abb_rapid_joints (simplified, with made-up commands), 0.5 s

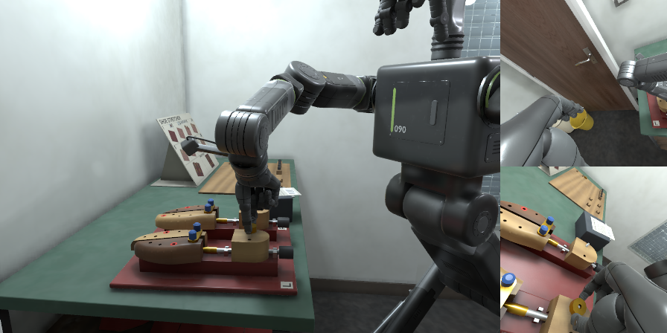R joints 97 -17 -125 36 120 -111 173, 494 -4 105, -1 0 -100, -61 -79 0, 11, tips 15 28 124, 15 64 126, 7 45 63, -10 42 56, -22 42 51. L joints 135 55 -80 117 98 -105 67, 358 225 445, 0 0 -100, -100 -10 0, 96, tips 15 12 123, 21 -106 124, 4 -106 125, -13 -107 122, -28 -104 102. Torso joints 298. Base. Camera 736 569 361, -38 -90 -22, -92 39 0
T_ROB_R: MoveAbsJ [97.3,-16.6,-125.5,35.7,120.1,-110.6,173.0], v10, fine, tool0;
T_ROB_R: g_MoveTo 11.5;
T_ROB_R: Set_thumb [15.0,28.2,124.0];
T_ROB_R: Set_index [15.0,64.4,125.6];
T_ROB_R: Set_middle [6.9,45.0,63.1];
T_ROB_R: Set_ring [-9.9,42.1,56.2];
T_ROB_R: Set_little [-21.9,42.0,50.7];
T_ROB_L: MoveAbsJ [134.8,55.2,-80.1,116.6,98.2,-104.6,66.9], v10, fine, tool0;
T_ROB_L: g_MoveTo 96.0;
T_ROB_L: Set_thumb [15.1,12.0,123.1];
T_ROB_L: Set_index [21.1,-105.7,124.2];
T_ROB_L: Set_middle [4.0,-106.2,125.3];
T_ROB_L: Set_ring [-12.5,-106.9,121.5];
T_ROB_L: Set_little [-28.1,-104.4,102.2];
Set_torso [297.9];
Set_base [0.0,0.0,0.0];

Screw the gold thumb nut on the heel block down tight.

T_ROB_R: MoveAbsJ [99.4,-9.2,-115.5,58.9,96.9,-105.6,157.0], v200, fine, tool0;
T_ROB_R: g_MoveTo 19.3;
T_ROB_R: Set_thumb [14.8,21.2,124.1];
T_ROB_R: Set_index [14.9,70.7,125.7];
T_ROB_R: Set_middle [6.9,43.0,66.1];
T_ROB_R: Set_ring [-9.9,42.1,59.1];
T_ROB_R: Set_little [-21.8,41.0,53.7];
T_ROB_L: MoveAbsJ [134.9,55.2,-80.1,116.6,98.3,-104.7,67.0], v10, fine, tool0;
Set_base [-0.1,-0.1,0.0];
